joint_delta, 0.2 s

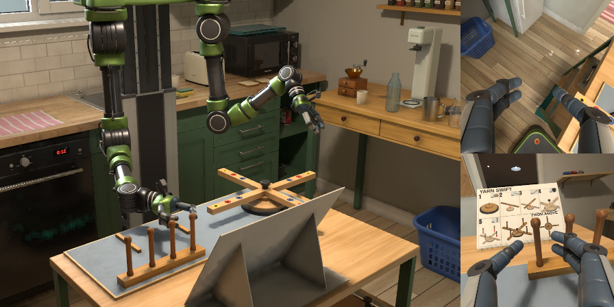R joints 17 2 81 95 -57 -9, 670 -262 113, 100 0 0, 0 -100 0, 44, tips 0 -31 146, 12 30 146, -12 30 147. L joints 45 -2 133 44 -97 90, 447 463 204, 45 36 -82, 62 -78 0, 49, tips 0 34 145, 12 -33 147, -12 -32 146. Torso joints 677. Base. Camera 1964 -978 847, -78 53 -34, 56 83 0

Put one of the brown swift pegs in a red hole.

R499506491502501496498t500503500i500498500m500497500 L500500500500500500501t500500500i500500500m500500500
